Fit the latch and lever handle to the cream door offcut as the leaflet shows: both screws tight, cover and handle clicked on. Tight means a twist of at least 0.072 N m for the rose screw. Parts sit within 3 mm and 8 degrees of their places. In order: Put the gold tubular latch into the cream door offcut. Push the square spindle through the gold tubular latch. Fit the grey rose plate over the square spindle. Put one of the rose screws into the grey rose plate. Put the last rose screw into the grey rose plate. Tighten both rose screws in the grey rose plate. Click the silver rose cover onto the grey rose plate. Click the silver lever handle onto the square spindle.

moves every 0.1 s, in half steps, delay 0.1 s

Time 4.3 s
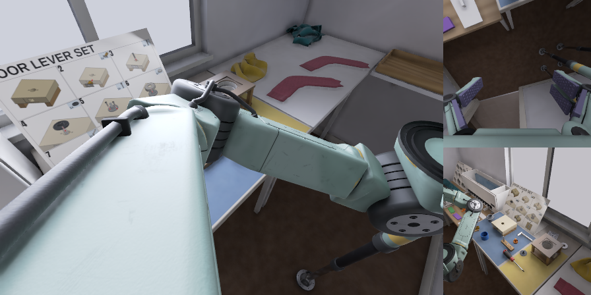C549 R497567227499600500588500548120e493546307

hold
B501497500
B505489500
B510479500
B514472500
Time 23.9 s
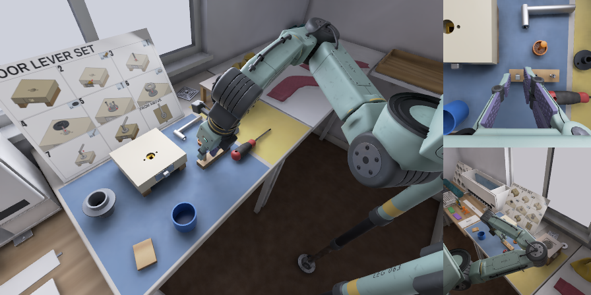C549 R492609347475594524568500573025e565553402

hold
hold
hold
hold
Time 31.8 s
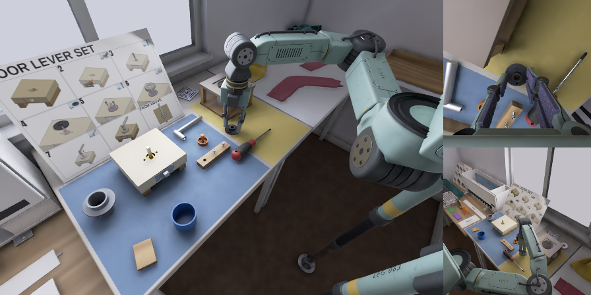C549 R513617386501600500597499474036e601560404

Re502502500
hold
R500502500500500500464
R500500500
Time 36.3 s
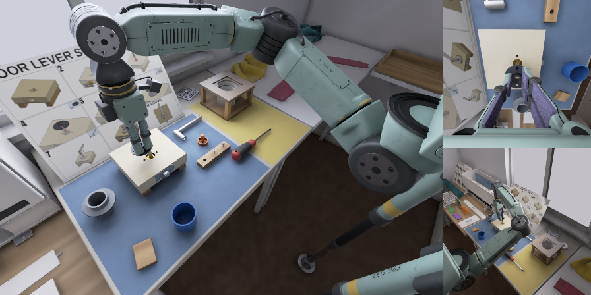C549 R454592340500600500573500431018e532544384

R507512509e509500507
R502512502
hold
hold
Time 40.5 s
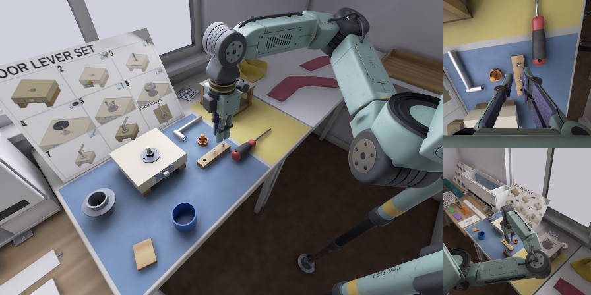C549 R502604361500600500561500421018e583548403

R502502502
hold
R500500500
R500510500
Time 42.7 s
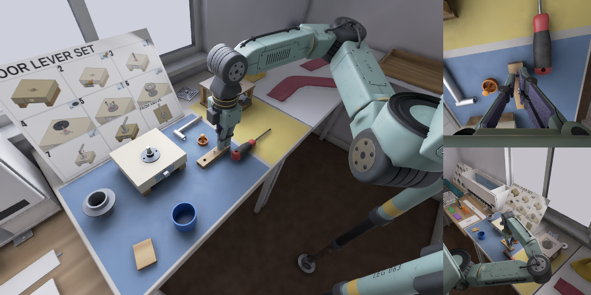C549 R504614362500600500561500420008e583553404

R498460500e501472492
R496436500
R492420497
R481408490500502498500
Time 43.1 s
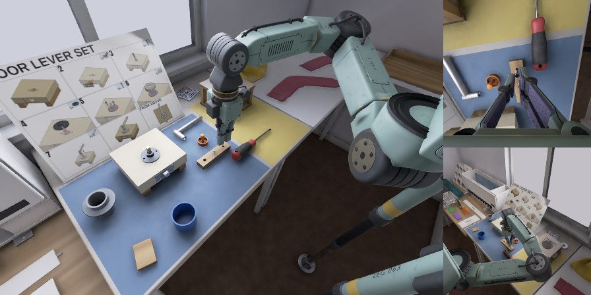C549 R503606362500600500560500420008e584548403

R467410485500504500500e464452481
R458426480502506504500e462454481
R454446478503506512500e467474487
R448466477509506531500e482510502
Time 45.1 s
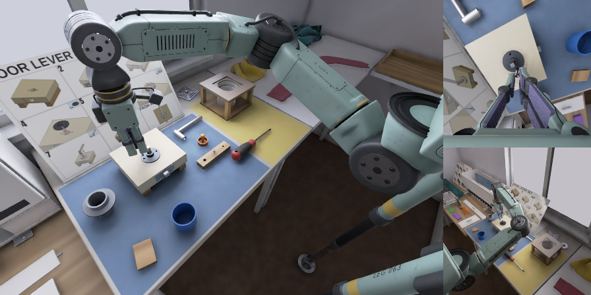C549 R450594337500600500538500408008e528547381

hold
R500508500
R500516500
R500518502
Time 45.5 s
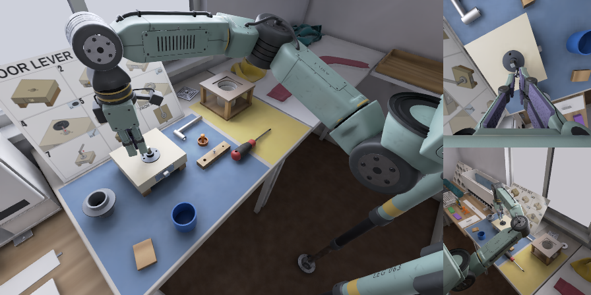C549 R450596337500600500538500408008e528548382

R500514500
R500510500
R500508498
R500506500
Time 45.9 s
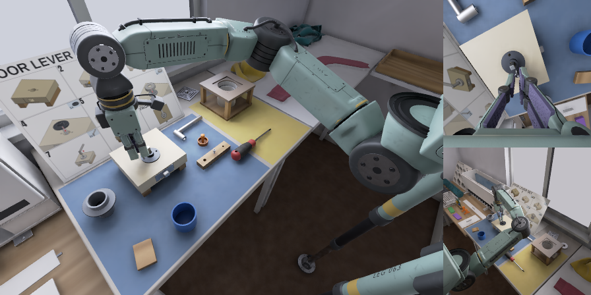C549 R450598337500600500538500408008e528549382

hold
R500500500
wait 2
R500508500
R500514500
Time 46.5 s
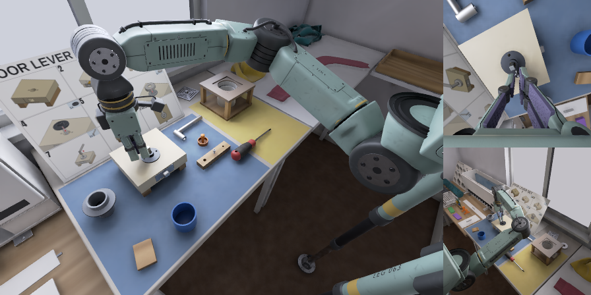C549 R450599337500600500538500408008e528550382

R500518500
R500516500
hold
hold
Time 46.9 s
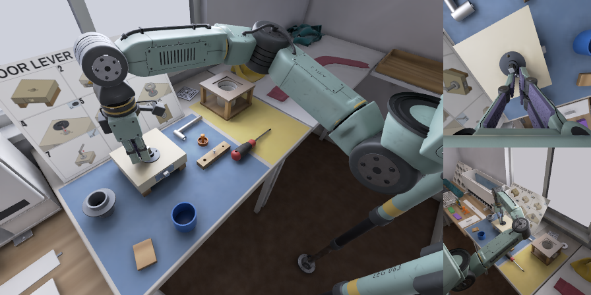C549 R450602337500600500538500408008e528551383

hold
R500502500500500500514
R500502500500500500507
hold
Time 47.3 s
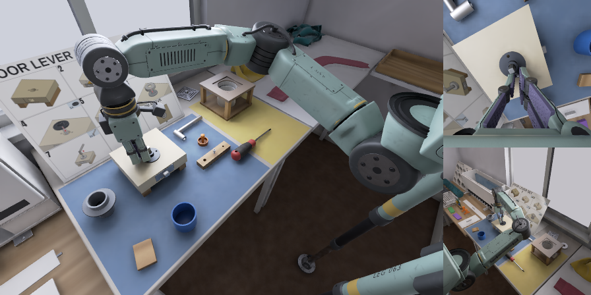C549 R450602337500600500538500408009e528551383

hold
R500488500
R500466500e505476494
R502456500
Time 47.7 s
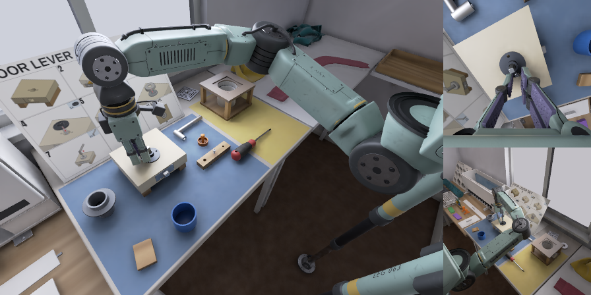C549 R450600337500600500538500408015e528549382

R506460501500498500500
R517472508500490500500
R537484517500480500500
R546494522503476510503
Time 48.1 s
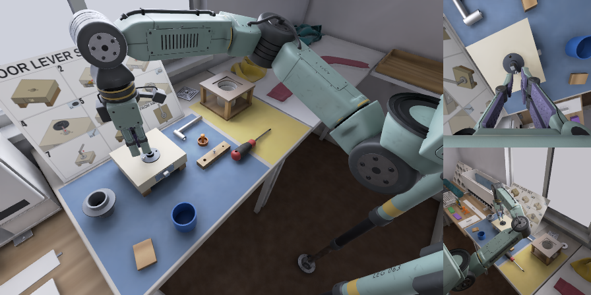C549 R454593339500600500545500411015e531547384

R544500522510474527500
R544502522515474539500e593498556
R556502525517470540500e608498556
R574504531517462530500e612510552
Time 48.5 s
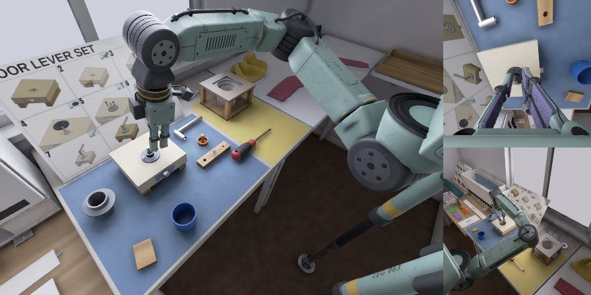C549 R465594343475597507559521422018e550547395

R589508538517454512500e609518544
R591510538513452491500e590520532
R581510533504458472500e555514517
R568512526496466457500e518508506
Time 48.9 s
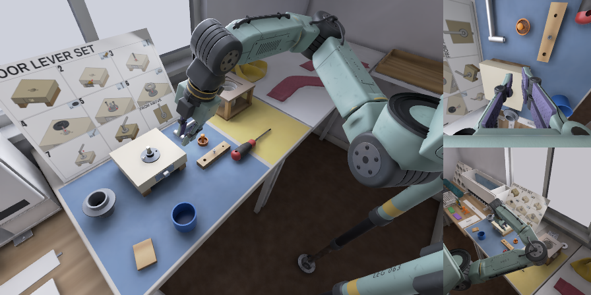C549 R483595351474596507581526447018e569550402

R554512521490472449500
R551516518492474457500
R550526520496474478500
R544534520499478492500
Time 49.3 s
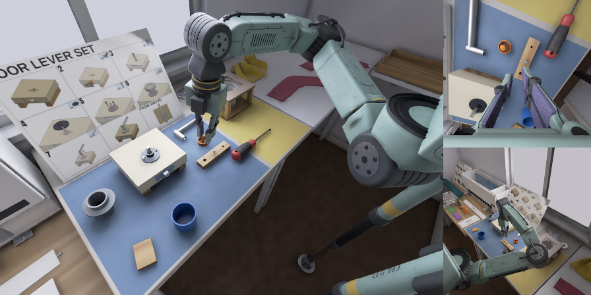C549 R493598355498600500593502462018e568552403

R529536513500484498500
R514528505500492498500e514514505
Re502500500
R502502500
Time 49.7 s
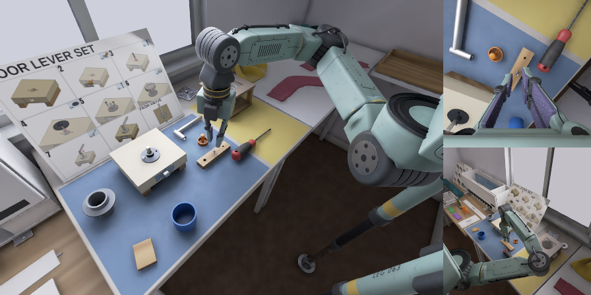C549 R498604357500600500596500471018e574558405

hold
hold
R500520500
R500540500
R500546500
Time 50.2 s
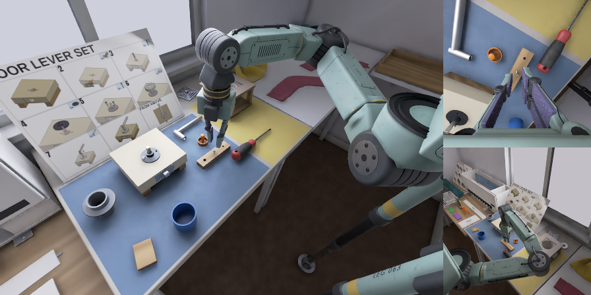C549 R499607357500600500596500471018e574560405

R500538500
R500522500
hold
R500500500
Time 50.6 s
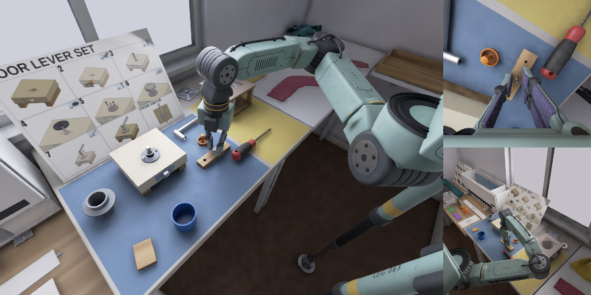C549 R499614357500600500596499471018e574563405

R500500500500500500482e500490498
Re504492500
hold
hold
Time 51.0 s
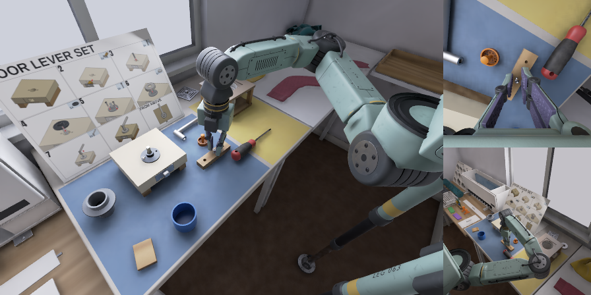C549 R499614357500600500596500471009e574561405

hold
hold
hold
hold
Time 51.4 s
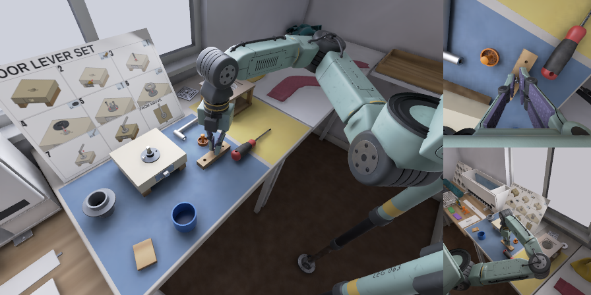C549 R499614357500600500596500471008e574562405

R500480500
R498456498
R484436495
R469430491502500502500
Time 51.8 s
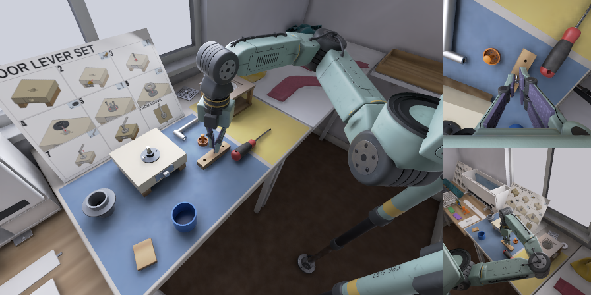C549 R498608357500600500596500471008e573558405

R457442488503500508500e467464487
R453464486506500519500e479474490
R445478487511500535500e494488495
R435484484514500543500e496494498
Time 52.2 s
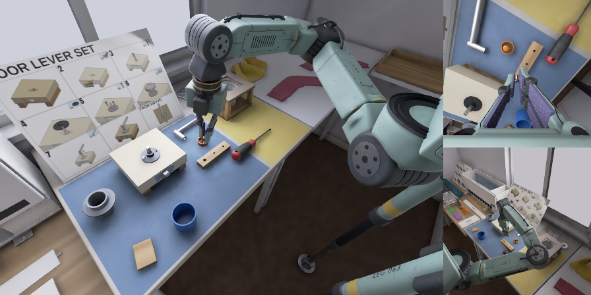C549 R489597354491600503595510471008e568553403

R420488479510498529500e461490489
R406492474501498506500e418488475
R404498472492500479500
R416498475487500461500
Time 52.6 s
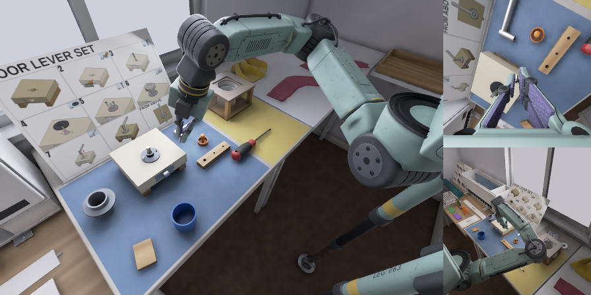C549 R471595350478597508593523473008e553550398

R436498478487500465500
R457498484494500479500
R480500494499500492500
R492500497
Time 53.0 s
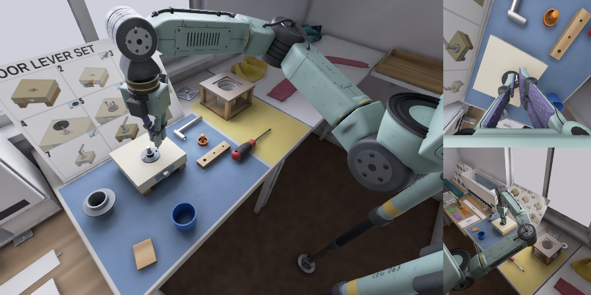C549 R459594346500600500596500472008e537550389

hold
hold
R502508502
R500516502
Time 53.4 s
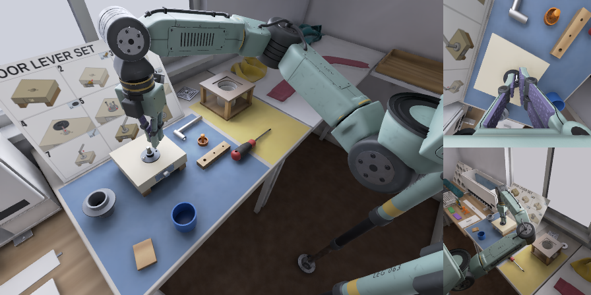C549 R459595346500600500596500472008e536551389

R500518502
R500514502e504500502
R500512500
R500510500
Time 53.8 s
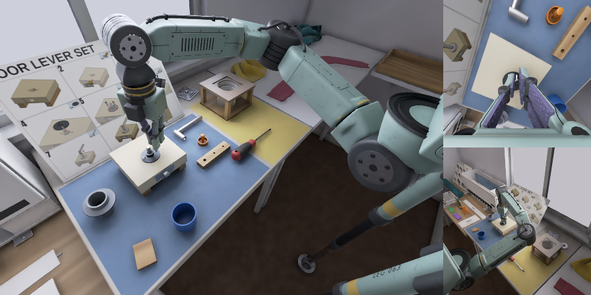C549 R459598346500600500596500472008e537552390

hold
hold
hold
R500508500
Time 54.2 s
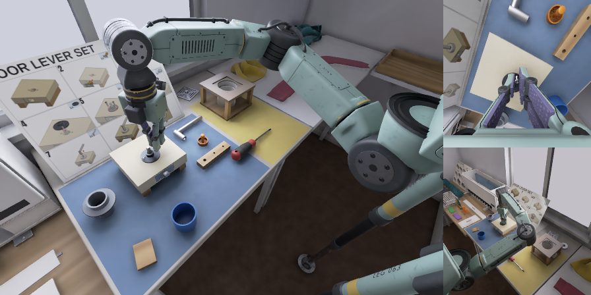C549 R459599346500600500596500472008e537552390

R500516500
R500518500
R500514500
R500510500
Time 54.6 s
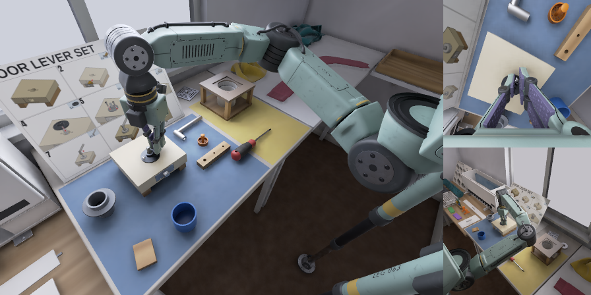C549 R459602346500600500596500472008e537554390

R500504500
hold
hold
R500500500500500500526
hold
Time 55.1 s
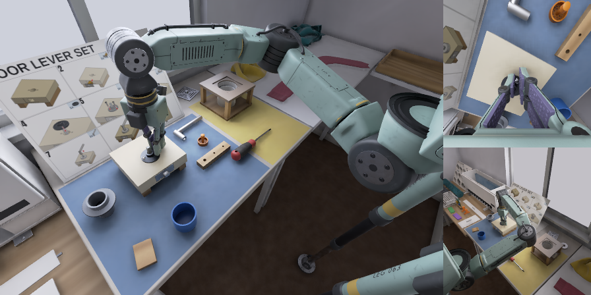C549 R459602346500600500596500472008e537554390

hold
hold
hold
hold
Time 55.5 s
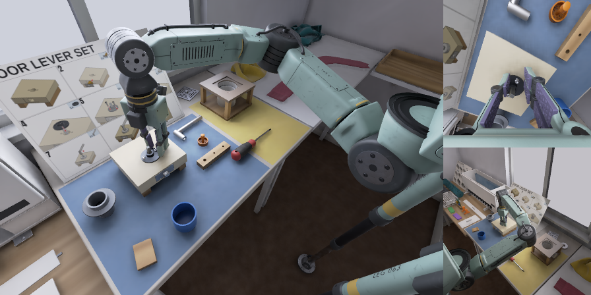C549 R459603346500600500596500472034e537554390

R496500500500490500518
R490500501500474500500
R486500497500458500500e489504493
R487500489500448500500e485504491
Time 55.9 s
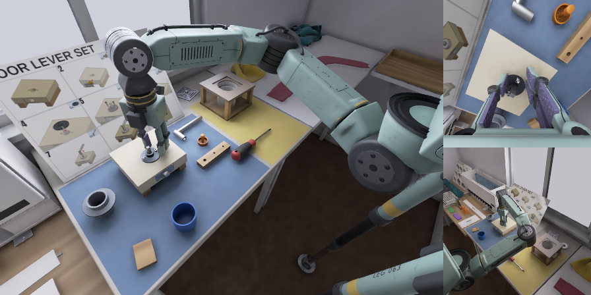C549 R458603346500600500599500484041e535555390

R492500481500444500500e485504491
R496500476500446500500
R498500474500446500500
R500500478500444500500
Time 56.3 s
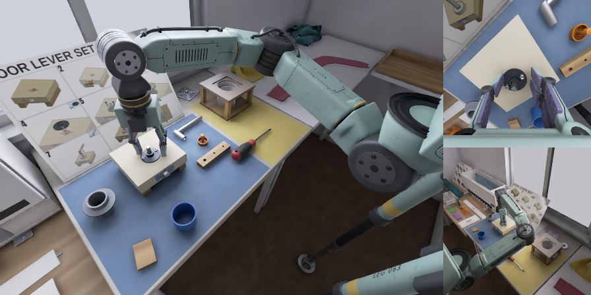C549 R456603342500600500597500524052e532557388

R501502488500440500500e496504498
R502502496500438500500
R502500500500444500500
R502500502500454500500
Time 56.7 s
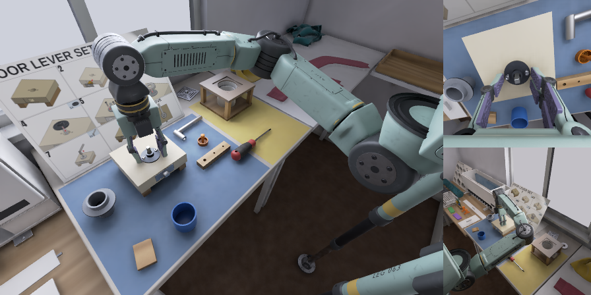C549 R456603340500600500578500563052e531558387

R502502502500470500500
R500500500500486500500
R500500500
hold
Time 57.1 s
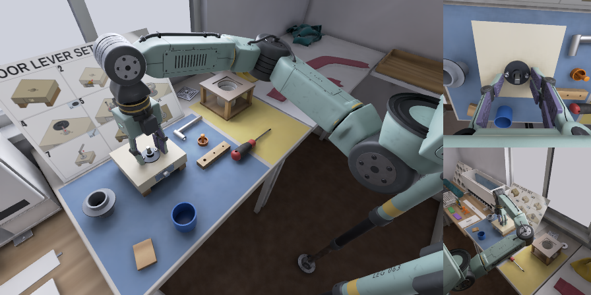C549 R456603340500600500565500576052e531559388

hold
R500500500500500500483
hold
hold
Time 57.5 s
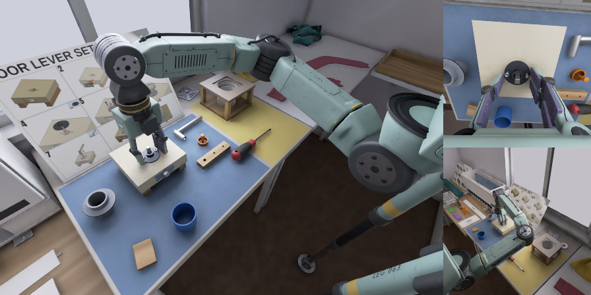C549 R456603340500600500565500576047e531559388

R500500500500506500500
R500500498500528500500e500488498
R498500498500554500500
R496498498500568500500
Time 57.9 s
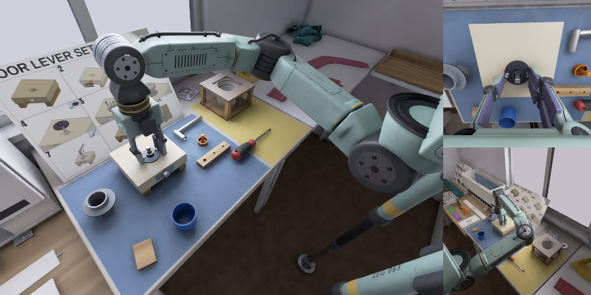C549 R456603339500600500578500563046e531558387

R496498500500572500500
R496498500500568500500e498486496
R498498500500560500500
R498498500500540500500
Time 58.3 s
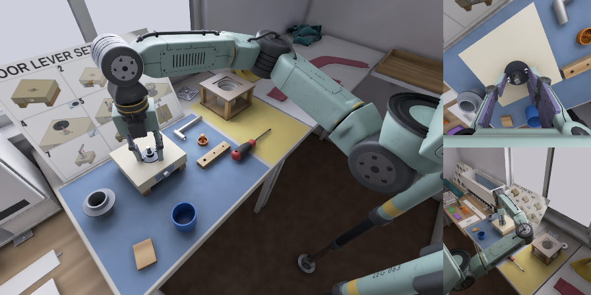C549 R455603339500600500598500518039e531556387

R500498500500508500513
R502498500500460500500
R506498501500418500500e500508502
R506502501500398500500
